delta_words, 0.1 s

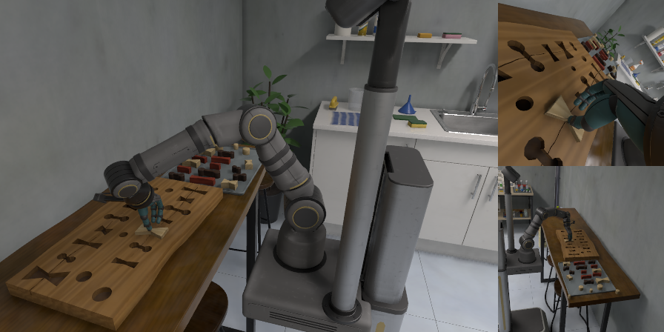R -254 518 726, 0 100 0, 24 0 97, 21, tips 13 23 105, 20 56 105, 5 56 105. Base. Camera 580, 0 43 90, 100 -1 0

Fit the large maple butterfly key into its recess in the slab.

R right 4 down 5 away 13 tipaway 0 open 6t500497500i500503500m500503500 B500500500
